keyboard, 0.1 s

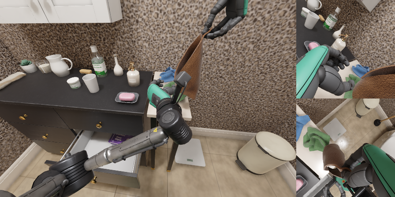R 194 82 435, -64 76 -1, 76 64 10, 0, tips 13 43 122, 17 56 125, 3 54 125, -12 49 122, -27 51 110. L 68 247 366, 51 26 82, 85 0 -52, 35, tips 15 -22 124, 21 -72 125, 4 -72 125, -12 -72 122, -28 -74 109. Base. Head 8 32. Camera 1278, -1 65 76, 100 2 0

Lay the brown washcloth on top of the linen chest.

R> d2 k1 j2 L> a6 f1 w5 e3 x1 index -1 -1 0
